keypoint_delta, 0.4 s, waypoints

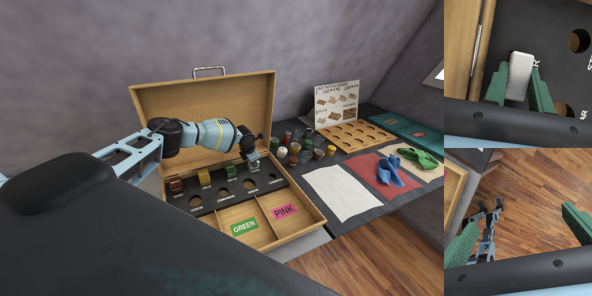R 563 208 85, 0 100 0, 90 0 -43, 110. L 162 570 501, 36 93 12, 33 0 -94, 25. Base. Head 26 43. Camera 1446, 0 68 73, 100 0 0

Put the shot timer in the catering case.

R500500500501501500501500500 L501507501490502521506502475 B499501500 E500500
